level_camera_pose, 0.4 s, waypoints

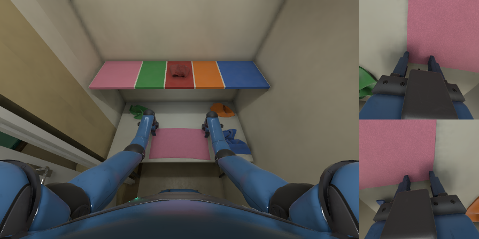R 215 861 483, 0 100 0, 0 0 100, 52. L -207 861 499, 0 100 0, 0 0 -100, 52. Base. Head 0 54. Camera 1697, 0 81 58, 100 0 0
R554715371500600500500500600052 L448715375500600500500500400052 B500500500 E500500

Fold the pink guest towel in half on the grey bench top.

R554716371500600499500501600045 L448717374500600500500500400045
